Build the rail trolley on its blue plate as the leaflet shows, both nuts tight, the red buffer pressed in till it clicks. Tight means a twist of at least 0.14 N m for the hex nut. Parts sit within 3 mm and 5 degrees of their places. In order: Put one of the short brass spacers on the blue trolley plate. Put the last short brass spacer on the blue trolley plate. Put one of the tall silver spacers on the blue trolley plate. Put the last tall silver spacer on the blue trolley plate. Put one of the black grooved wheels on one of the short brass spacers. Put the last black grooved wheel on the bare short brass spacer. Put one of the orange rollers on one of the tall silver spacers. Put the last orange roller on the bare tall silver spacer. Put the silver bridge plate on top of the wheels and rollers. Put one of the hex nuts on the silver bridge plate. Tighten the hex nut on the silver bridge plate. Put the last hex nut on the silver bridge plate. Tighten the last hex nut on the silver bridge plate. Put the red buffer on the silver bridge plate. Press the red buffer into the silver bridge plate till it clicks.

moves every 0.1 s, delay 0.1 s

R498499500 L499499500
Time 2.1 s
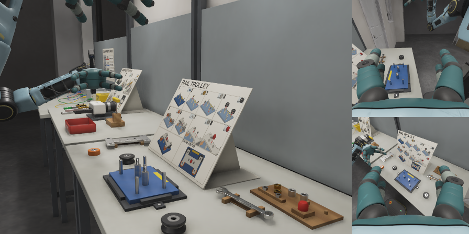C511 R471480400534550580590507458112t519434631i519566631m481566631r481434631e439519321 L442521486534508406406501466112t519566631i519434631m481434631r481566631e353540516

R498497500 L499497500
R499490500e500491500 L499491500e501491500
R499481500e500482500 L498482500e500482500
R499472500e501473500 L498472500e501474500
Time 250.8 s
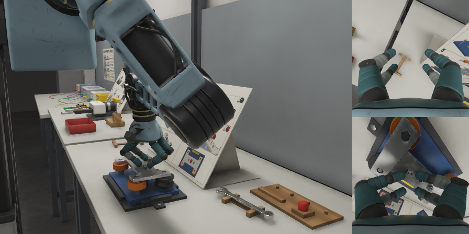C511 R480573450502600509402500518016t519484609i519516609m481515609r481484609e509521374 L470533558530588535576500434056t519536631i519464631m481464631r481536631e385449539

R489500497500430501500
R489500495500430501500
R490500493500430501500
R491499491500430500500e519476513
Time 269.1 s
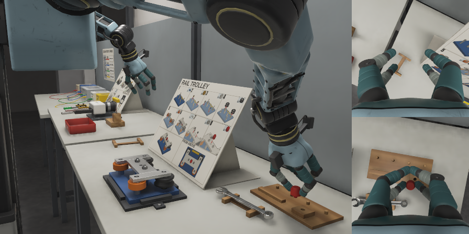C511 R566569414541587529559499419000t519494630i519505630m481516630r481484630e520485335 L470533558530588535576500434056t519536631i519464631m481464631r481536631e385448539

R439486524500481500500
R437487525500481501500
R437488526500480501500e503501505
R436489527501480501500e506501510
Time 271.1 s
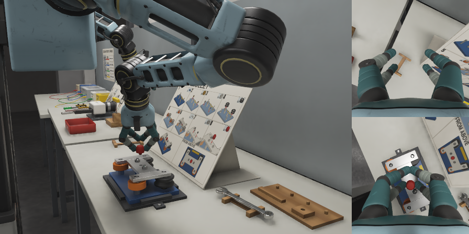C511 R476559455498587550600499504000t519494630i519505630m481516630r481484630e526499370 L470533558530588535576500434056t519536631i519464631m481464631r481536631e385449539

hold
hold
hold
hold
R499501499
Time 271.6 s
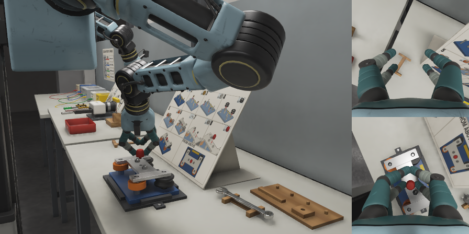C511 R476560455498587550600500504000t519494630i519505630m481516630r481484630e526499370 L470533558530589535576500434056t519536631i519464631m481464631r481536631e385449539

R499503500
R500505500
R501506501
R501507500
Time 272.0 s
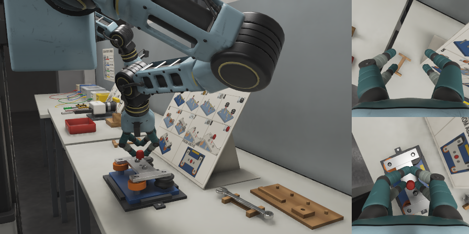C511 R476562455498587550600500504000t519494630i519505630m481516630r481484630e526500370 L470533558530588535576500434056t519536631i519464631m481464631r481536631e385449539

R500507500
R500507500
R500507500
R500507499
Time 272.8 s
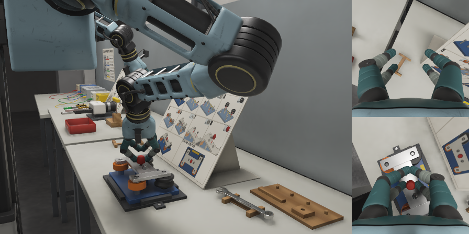C511 R477565456498586550600499504000t519494630i519505630m481516630r481484630e525501370 L470533558530588535576500434056t519536631i519464631m481464631r481536631e385449539

R499510499
R500498500
hold
hold
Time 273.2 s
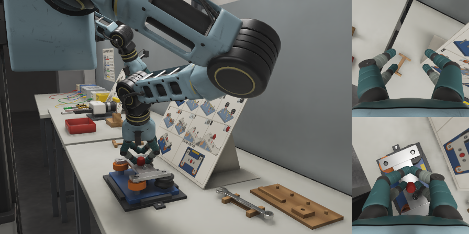C511 R477566456498587550600499504000t519494630i519505630m481516630r481485630e525502371 L470533558530589535576500434056t519536631i519464631m481464631r481536631e385449539

hold
R499499498
hold
R499498498
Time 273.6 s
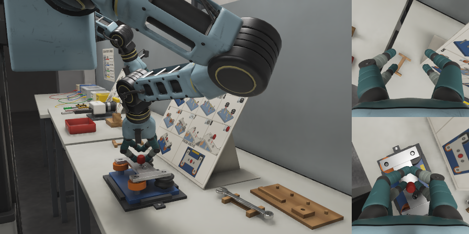C511 R477566455498586550600499504000t519494630i519505630m481516630r481485630e525502370 L470532558530588535576500434056t519536631i519464631m481464631r481536631e385449539

R499494499
R499489499
R499486499
R499486498
hold
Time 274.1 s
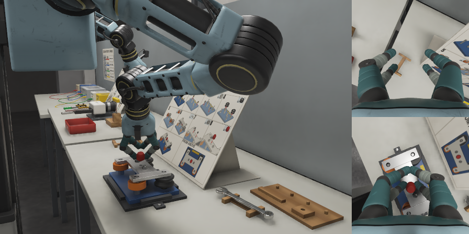C511 R476563456498586550600500504000t519494630i519505630m481516630r481485630e525501370 L470533558530588535576500434056t519536631i519464631m481464631r481536631e385449539

hold
hold
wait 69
R500501500498500500500
R500502501495501500500
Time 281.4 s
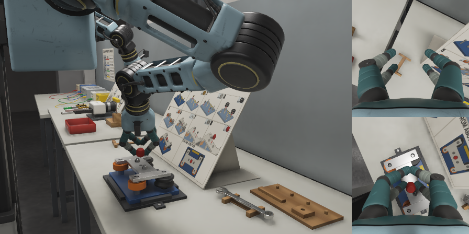C511 R476561455498586550600500504000t519494630i519505630m481516630r481485630e526500370 L470533558530588535576500434056t519536631i519464631m481464631r481536631e385449539

R500505502491502500500
R500508503487503500500
R500510504484504500500
R500510504483504500500
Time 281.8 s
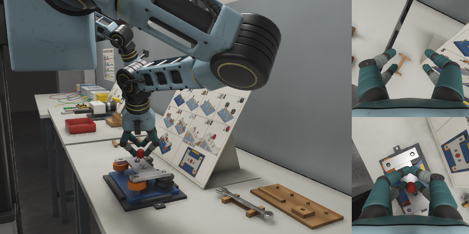C511 R477563456499591541600500502000t519494630i519505630m481516630r481485630e525500378 L470533558530588535576500434056t519536631i519464631m481464631r481536631e385449539

R500508503486504500500
R500506501490503500500
R500503500494501500500
R500501499
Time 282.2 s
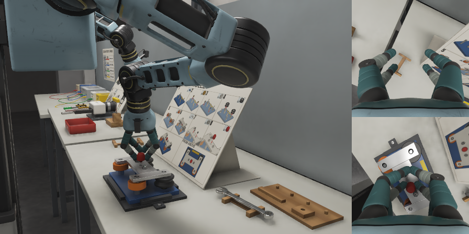C511 R477566457500596527600500498000t519494630i519505630m481516630r481485630e524500384 L470533558530589535576500434056t519536631i519464631m481464631r481536631e385449539

hold
hold
hold
hold
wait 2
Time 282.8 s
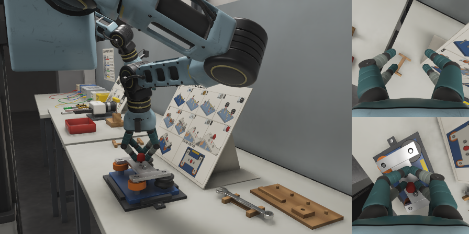C511 R477566457500597524600500498000t519494630i519505630m481516630r481485630e524500386 L470533558530588535576500434056t519536631i519464631m481464631r481536631e385449539

R499502498
R499504498
R499506498
R499506499
R499506499
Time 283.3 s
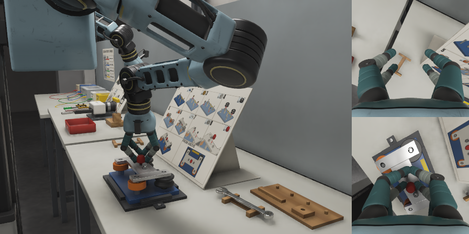C511 R477567457500597524600500498000t519494630i519505630m481516630r481485630e524500385 L470533558530588535576500434056t519536631i519464631m481464631r481536631e385449539

R499505499
R500500499
hold
hold
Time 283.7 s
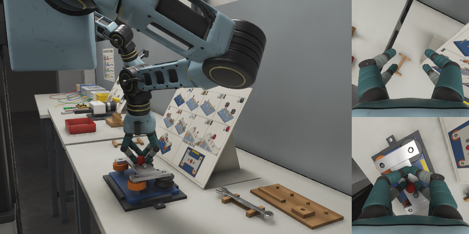C511 R477568457500597524600500498000t519494630i519505630m481515630r481485630e524501386 L470533558530588535576500434056t519536631i519464631m481464631r481536631e385449539

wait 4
R499501499
R499503499
R499505499
R499507499
hold
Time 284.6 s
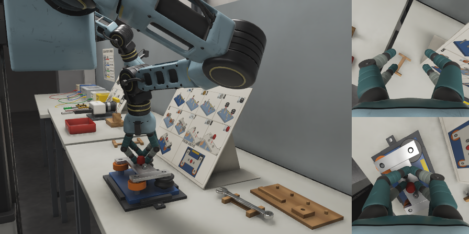C511 R477568457500597524600500498000t519494630i519505630m481515630r481485630e524501386 L470532558530588535576500434056t519536631i519464631m481464631r481536631e385449539

R500500499
hold
hold
R499500499
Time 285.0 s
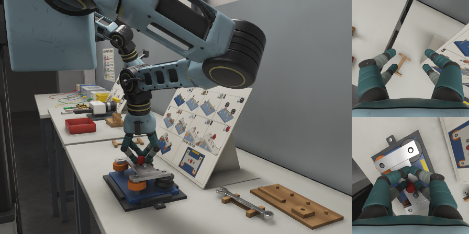C511 R477568457500597524600500498000t519494630i519505630m481515630r481485630e524501386 L470533558530589535576500434056t519536631i519464631m481464631r481536631e385449539

hold
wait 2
Rt500510495i500483490m500481492r500519492
Rt500502498i500493496m500489496r500511496
Rt500491501i500508500m500499500r500500499
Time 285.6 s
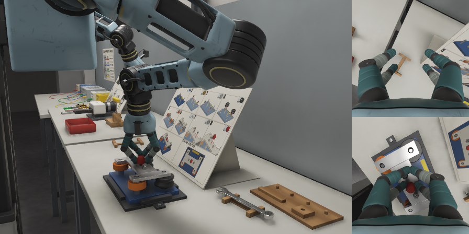C511 R477568457500597524600500498000t519494630i519505630m481515630r481485630e524501386 L470533558530588535576500434056t519536631i519464631m481464631r481536631e385449539

Rt500486501i500516501m500505501r500495501
Rm500506501r500494501
Rt500493501m500506501r500495501
Rm500506501
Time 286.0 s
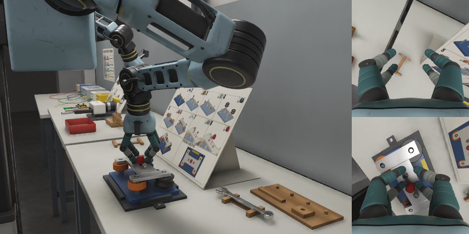C511 R477568457500597524600500498018t519482631i519516630m481517630r481482630e524501386 L470533558530588535576500434056t519536631i519464631m481464631r481536631e385449539

Rr500496501
R500500498
R500499498m500504501
R500498498
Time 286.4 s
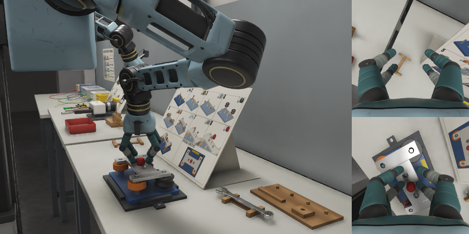C511 R477568457500597524600501498025t519480631i519521631m481520630r481479631e524501386 L470533558530588535576500434056t519536631i519464631m481464631r481536631e385449539

R500497499m500503501
Rm500500501r500501500
Rm500498500r500502500
hold
